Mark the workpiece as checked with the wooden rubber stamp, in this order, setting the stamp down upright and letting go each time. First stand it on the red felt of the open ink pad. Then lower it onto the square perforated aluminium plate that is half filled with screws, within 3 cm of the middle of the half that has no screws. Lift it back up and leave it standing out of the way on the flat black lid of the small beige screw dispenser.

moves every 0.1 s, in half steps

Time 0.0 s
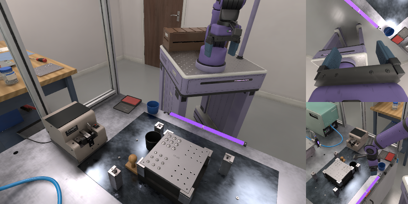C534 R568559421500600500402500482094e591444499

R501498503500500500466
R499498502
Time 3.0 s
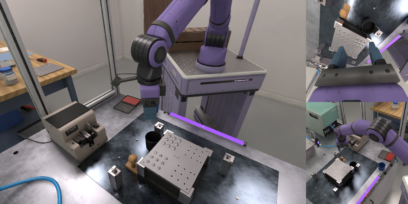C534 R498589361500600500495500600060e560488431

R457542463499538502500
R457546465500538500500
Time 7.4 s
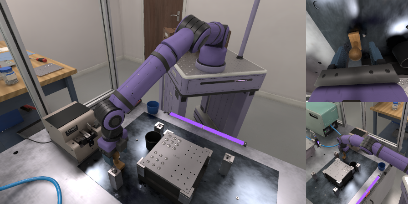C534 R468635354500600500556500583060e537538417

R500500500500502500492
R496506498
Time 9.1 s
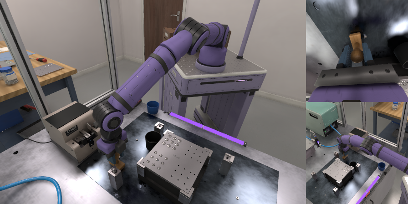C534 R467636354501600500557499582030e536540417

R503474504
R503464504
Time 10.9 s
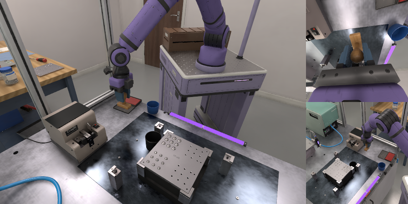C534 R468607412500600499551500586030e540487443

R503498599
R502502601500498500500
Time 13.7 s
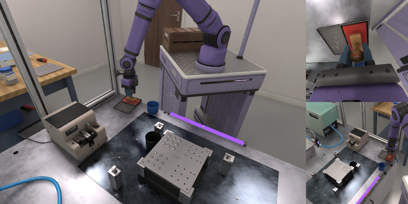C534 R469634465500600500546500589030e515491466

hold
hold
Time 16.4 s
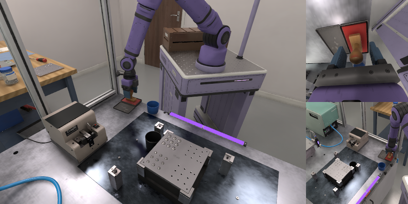C534 R469635465500600500546500589062e515491466

R502496501500500500492
hold
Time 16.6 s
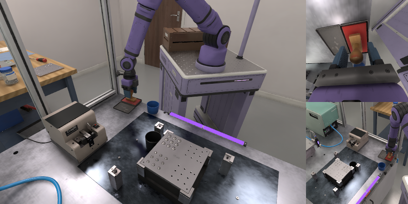C534 R469635465500600500546500589054e515491466

R502498501500500500492
R501498503
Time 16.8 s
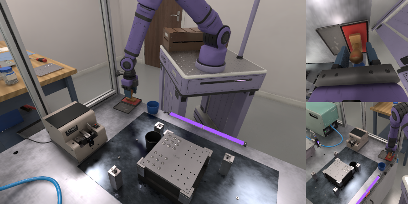C534 R469635465500600500546500589046e515491466

R501498503500500500492
hold
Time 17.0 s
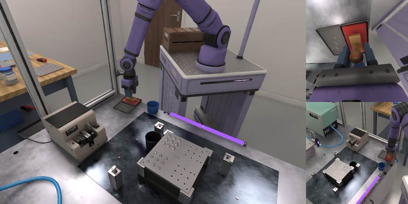C534 R469635465500600500546500589038e515491466

R502498501498500499492
hold
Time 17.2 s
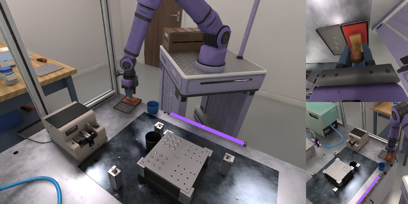C534 R469635465500600500546500589031e515491466

R501498503500500500492
hold
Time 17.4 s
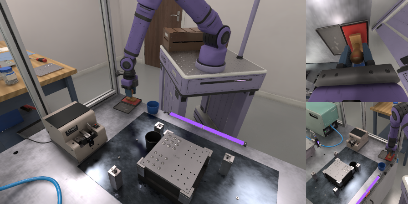C534 R469635465500600500546500589030e515491466

R503498504500500500492
hold
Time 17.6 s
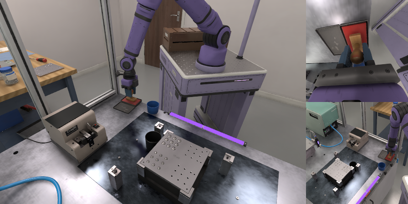C534 R469635465501600500546500589030e515491466

hold
R502498501
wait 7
R502494501
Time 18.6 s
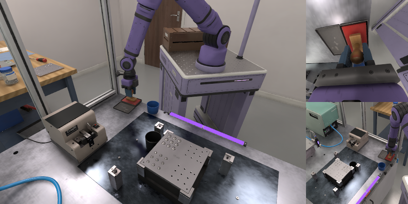C534 R469635465501600500546500589030e515491466

R502488501
R502480501
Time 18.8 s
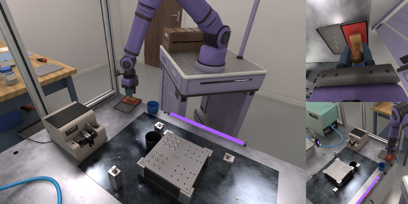C534 R469633465501600500546500589030e515491466

R502470501
R500460500
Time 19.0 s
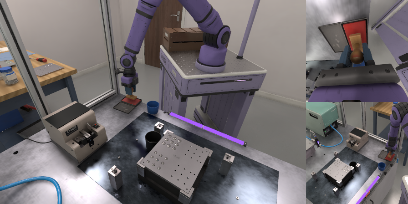C534 R469630465500600500546500589030e517489466

R501452498
R505442491
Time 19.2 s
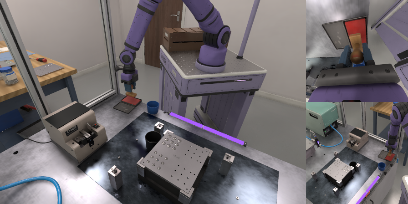C534 R469625464500600500546500589030e520485466

R509436487
R515432476
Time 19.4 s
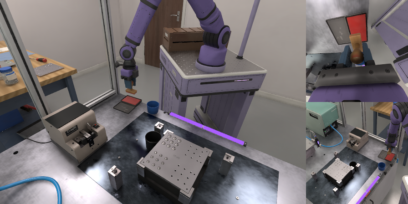C534 R470619462500600500546500589030e525481466

R521430466
R531434448
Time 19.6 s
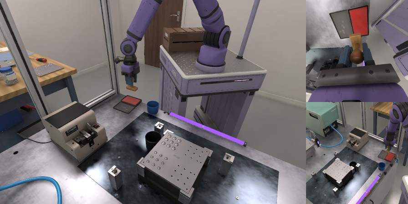C534 R472610457500600500546500589030e531477465

R538438434
R541448425
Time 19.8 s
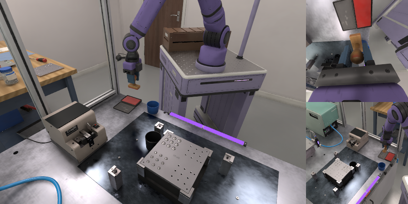C534 R476605451500600500546500589030e539473462

R542456418
R544464415
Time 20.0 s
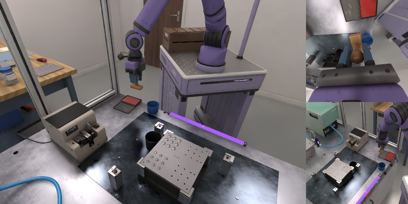C534 R480601442501600500546500589030e545471459

R542470416
R546476411
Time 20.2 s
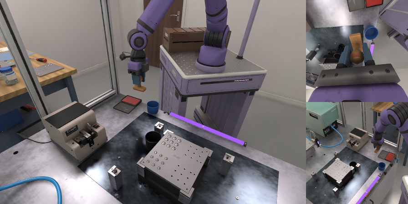C534 R486597430500600500546500589030e551470456

R544482415
R544484415
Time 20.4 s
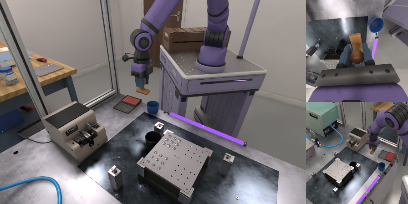C534 R490595421500600500546500589030e555470452

R547484414
R549484415
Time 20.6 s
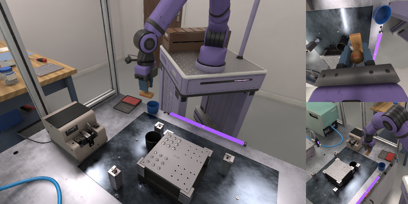C534 R494594413501600500546500589030e560471449

R550486413
R551490411
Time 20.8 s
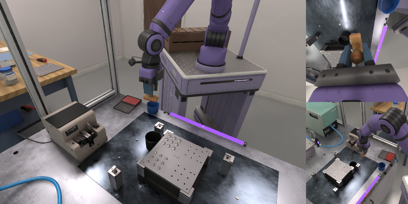C534 R501593401500600500546500589030e564472445

R552494410
R550498413
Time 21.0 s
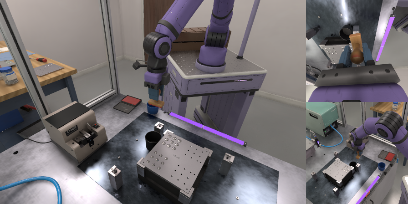C534 R506593391500600500546500589030e568474441

R549498415
R548500417
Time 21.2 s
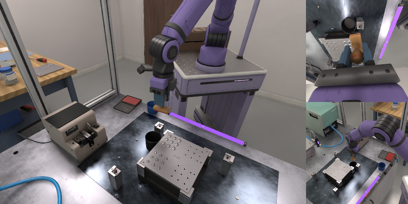C534 R510593384501600500546500589030e571477437

R547500414
R548504412
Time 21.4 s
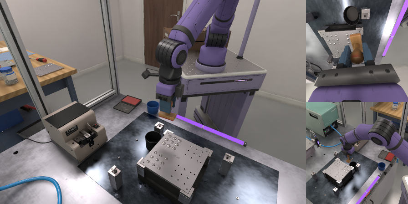C534 R515593374501600500546500589030e574480433

R546506411
R543510417
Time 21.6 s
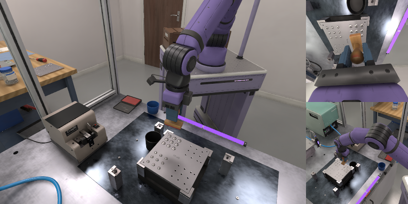C534 R521595362500600500546500589030e577484428

R541512425
R537516432
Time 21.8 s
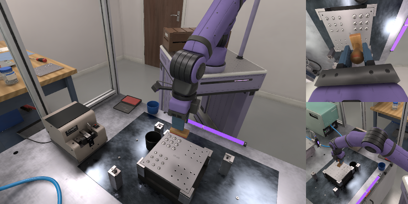C534 R525596354501600500546500589030e579489424

R535520440
R531524448
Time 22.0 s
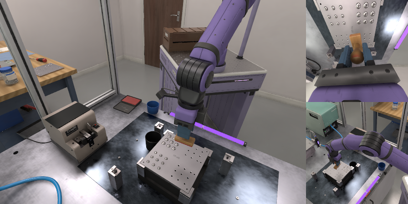C534 R528599347500600500546500589030e580493421

R526528457
R517530473
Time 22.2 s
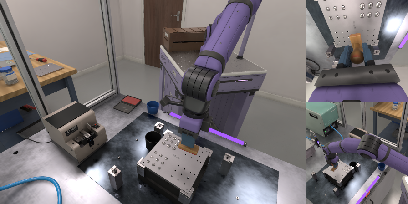C534 R531602343501600500546500589030e581498418

R510532485
R506528494
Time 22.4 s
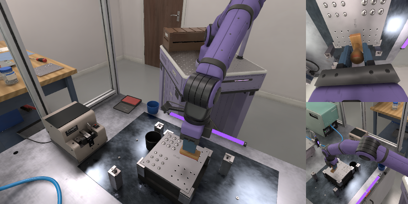C534 R532605342501600500546500589030e581501416

R503522499
R500514500
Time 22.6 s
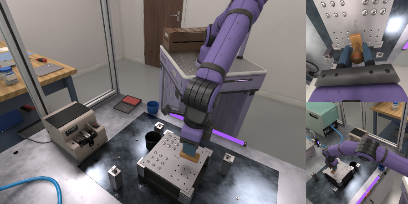C534 R532609341501600500546500589030e581502415

R500506500
R502502501
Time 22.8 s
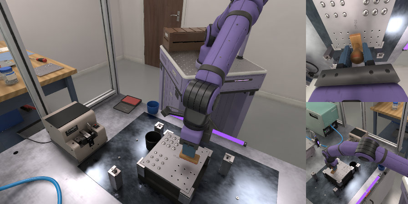C534 R532609341501600500546500589030e581503415

hold
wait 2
R501500503
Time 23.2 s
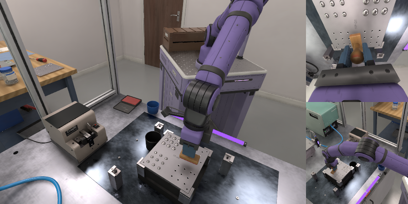C534 R532610341501600500546500589030e581503414

R501504503
R501508503
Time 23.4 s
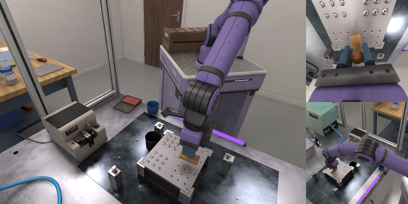C534 R532610341500600500546500589030e580504414

R501512503
R501514503
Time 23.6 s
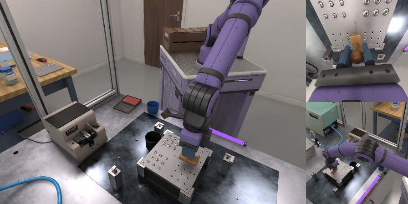C534 R532612341501600500546500589030e580505414

R502512501
R502506501
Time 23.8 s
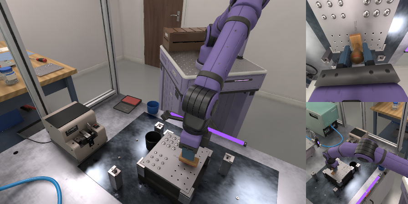C534 R532614341501600500546500589030e580506413

R501504503
R501502503
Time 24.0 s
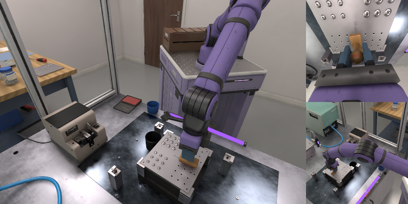C534 R532615341501600500546500589030e580506413

R501500503
hold
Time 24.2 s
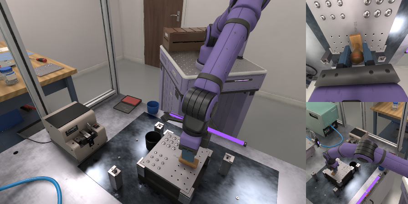C534 R532615341501600500546500589030e580506413

hold
R501498503500500500540
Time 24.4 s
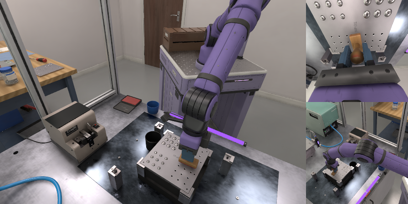C534 R532615341501600500546500589030e580506413

hold
hold
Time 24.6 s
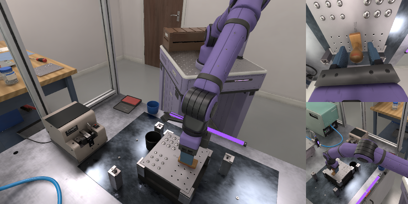C534 R532615341501600500546500589064e580506413

hold
hold
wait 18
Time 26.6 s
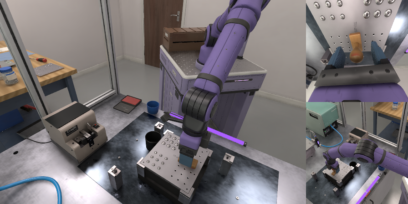C534 R532615341501600500546500589070e580506413

R502496501500500500492
hold
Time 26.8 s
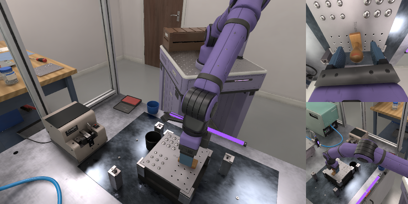C534 R532615341501600500546500589062e580506413

R501498503500500500492
R501498503500500500492
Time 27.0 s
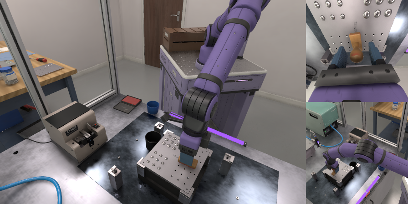C534 R532615341501600500546500589059e580506413

R501496503500500500492
R502496501499500502492
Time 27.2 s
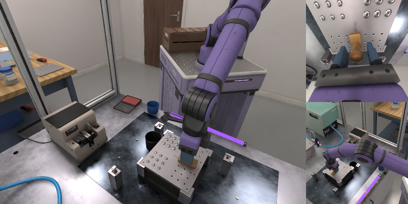C534 R532615341501600500546500589046e580506413

R502496501499500502492
R503498504500500500492
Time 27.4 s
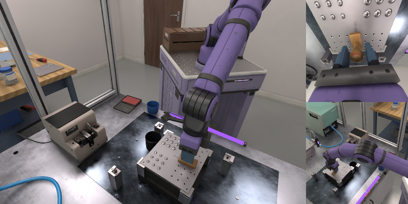C534 R532615341500600500546500589038e580506413

R501498503500500500492
R501498503500500500492
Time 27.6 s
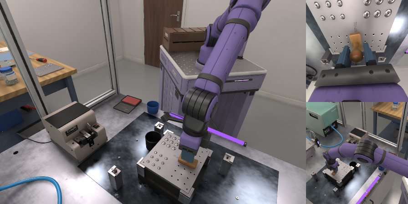C534 R532615341500600500546500589031e580506413

R502496501500500500492
R501496503500500500492
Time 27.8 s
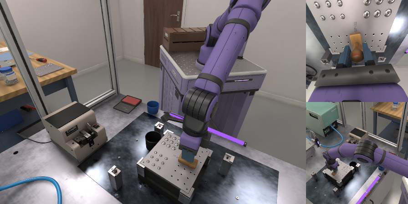C534 R532615341500600500546500589030e580506413

hold
R501496503498500499492
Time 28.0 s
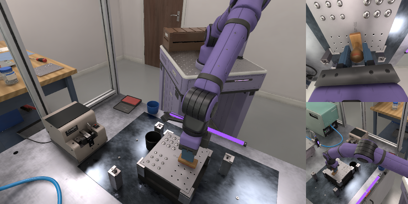C534 R532615341500600500546500589030e580506413

hold
hold
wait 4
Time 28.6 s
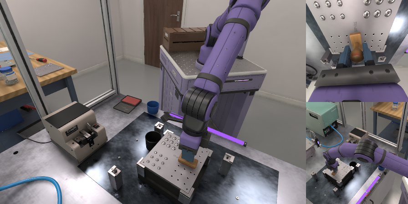C534 R532615341501600500546500589030e580506413

R501492503
R501488503
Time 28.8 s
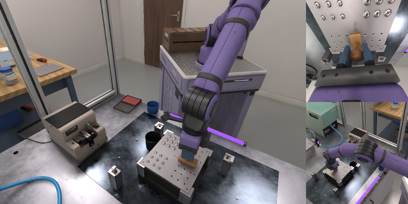C534 R532614341501600500546500589030e580506413

R501478503
R500470504500502500500
